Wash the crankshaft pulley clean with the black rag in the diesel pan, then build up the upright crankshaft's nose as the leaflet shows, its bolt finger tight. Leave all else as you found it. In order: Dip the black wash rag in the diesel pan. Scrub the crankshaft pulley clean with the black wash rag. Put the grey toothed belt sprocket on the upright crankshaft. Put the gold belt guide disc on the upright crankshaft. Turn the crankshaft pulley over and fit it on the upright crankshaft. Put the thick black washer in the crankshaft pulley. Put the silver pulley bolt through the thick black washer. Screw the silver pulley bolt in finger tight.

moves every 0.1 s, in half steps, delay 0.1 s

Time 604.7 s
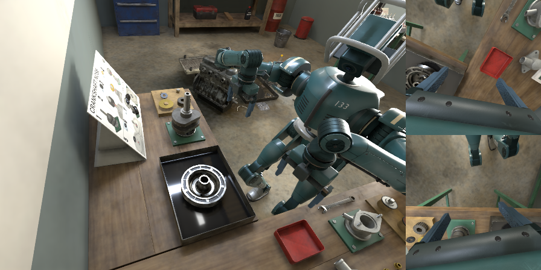C544 R553634432500600500556500417110e540612498 L582628334500600499555499417110e650597315

hold
R500496500 L500496500
R500482500e500482500 L500482500e500482500
R500466500e500466500 L500466500e500464500
R500454500e500454500 L500452500e500454500
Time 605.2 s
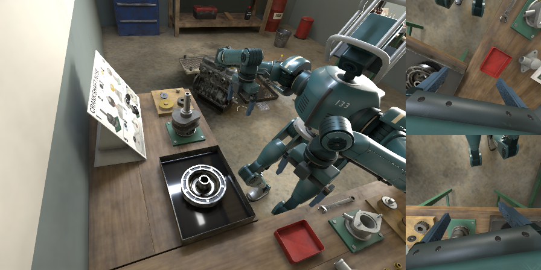C544 R553630432500600500556500417110e540608498 L582624334500600499555499417110e650593315

R500446500e500452497 L500446500e499452502
R500450500e500454497 L500450500e499454502
R500456500e500456500 L500456500e500458500
R500458500e500458500 L500460500e500458500
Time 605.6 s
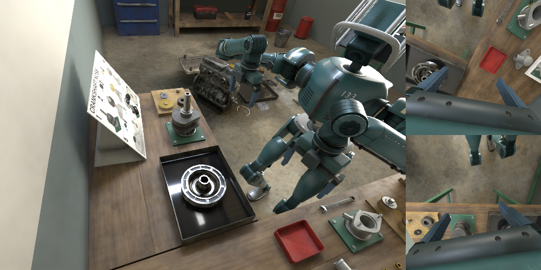C544 R553619432500600500556500417110e540598498 L582614334500600499555499417110e650583315

R500458500e500458500 L500460500e500458500
R500462500e502460501 L500462500e501460498
R500476500e502468504 L500476500e503468497
L500490500
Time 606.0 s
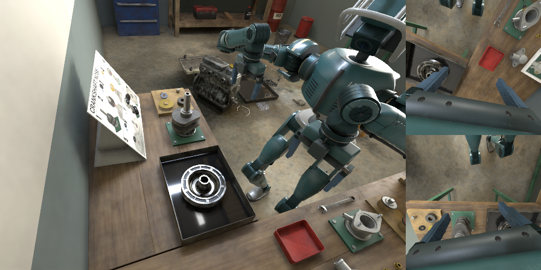C544 R553611432500600500556500417110e540590498 L582606334500600499555499417110e650574315

L500500500
hold
hold
hold
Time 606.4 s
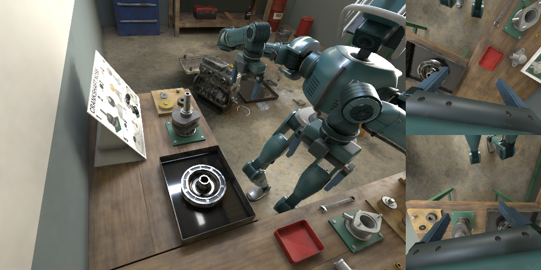C544 R553612432500600500556500417110e540590499 L582606334500600499555499417110e650574315

E496499
E476493
E445483
E414474
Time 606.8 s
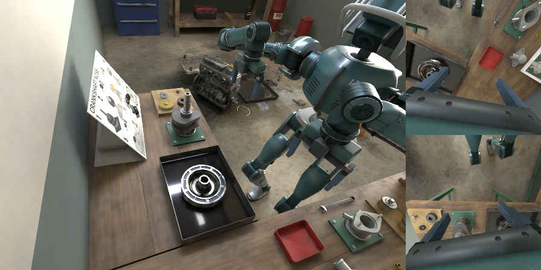C544 R553611432500600500556500417110e540590498 L582606334500600499555499417110e650574315

E395468
E395468
E416474
E449485
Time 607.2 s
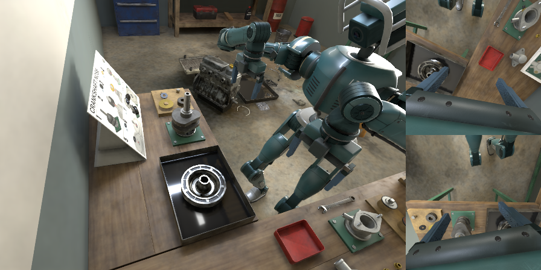C544 R553611432500600500556500417110e540590498 L582606334500600499555499417110e650574315

hold
hold
hold
hold
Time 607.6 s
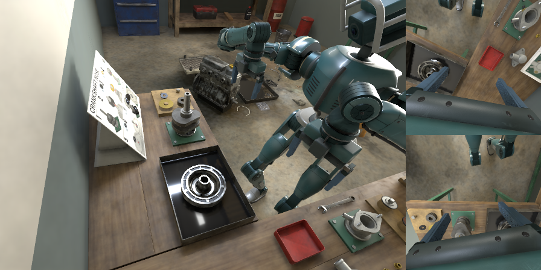C544 R553611432500600500556500417110e540590498 L582606334500600499555499417110e650574315

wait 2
R500498500 L500498500
R500488500e500488500 L500490500e500490500
R500474500e500474500 L500474500e500474500
R500462500e500462500 L500460500e500462500
R500450500e500454498 L500450500e498454502
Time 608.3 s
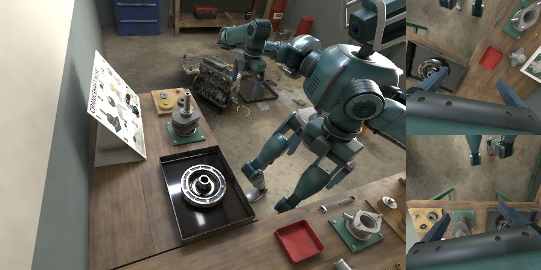C544 R553608432500600500556500417110e540585498 L582602334500600499555499417110e650569315

R500446500e500452496 L500448500e498454502
R500454500e500458498 L500454500e500458500
R500458500e500458500 L500456500e500458500
R500462500e500460500 L500460500e500458500
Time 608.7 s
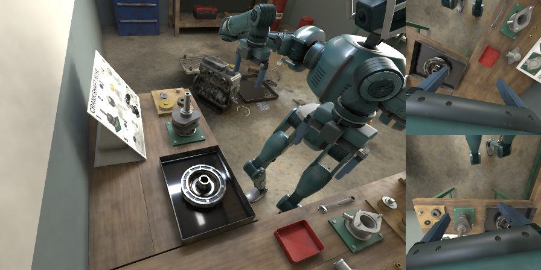C544 R553597432500600500556500417110e540575498 L582592334500600499555499417110e650560315

R500460500e500458500 L500460500e500458500
R500458500e500458500 L500460500e500458500
R500458500e500458500 L500460500e500460500
R500464500e500462502 L500464500e502462498
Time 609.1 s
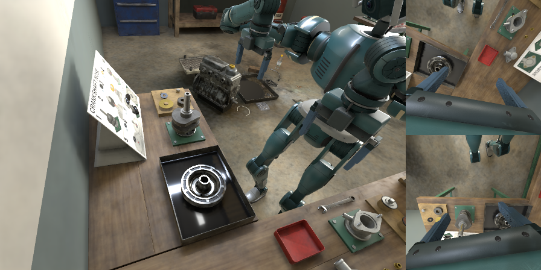C544 R553588432500600500556500417110e540566498 L582583334500600499555499417110e650551315

R500476500e502468504 L500476500e502468496
R500490500 L500490500
hold
hold
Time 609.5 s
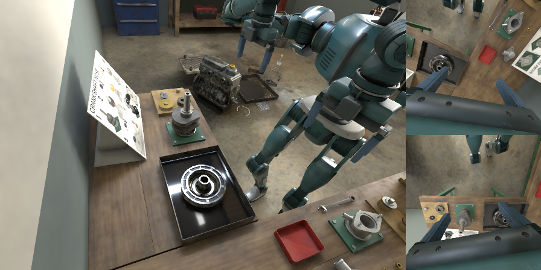C544 R553584432500600500556500417110e540562499 L582579334500600499555499417110e650547315

hold
hold
hold
B504496497
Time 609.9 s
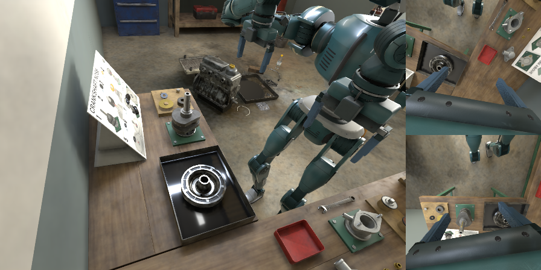C544 R553584432500600500556500417110e540562499 L582579334500600499555499417110e650547315

B511490492
B518484486
B524478481
B529473477
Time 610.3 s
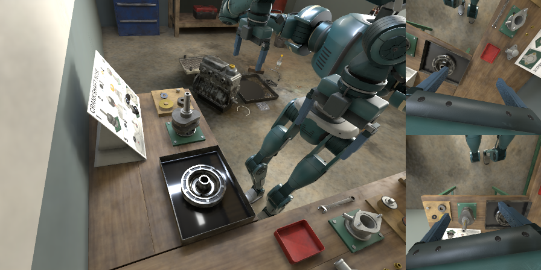C544 R546584437500600500554500416110e533562504 L572579338500600499553500415110e637547317

B533469474
B537465472
B539463470
B539464470
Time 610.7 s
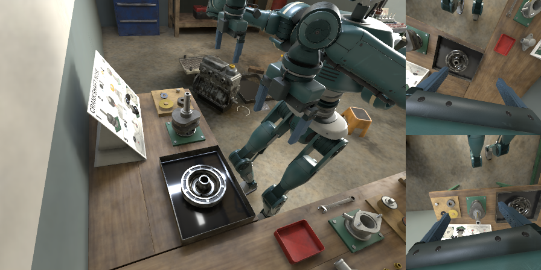C544 R526584449500600500547500412110e518562518 L544579348500600499546500411110e606547322

B538465470
B535466472
B531470475
B527474479
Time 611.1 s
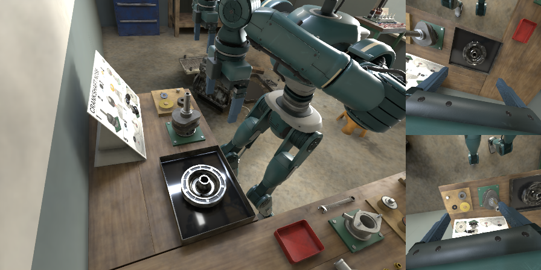C544 R505584464501600500539500408110e505562533 L515579363500600499538499407110e575547331

B522480483
B516486488
B509492493
hold
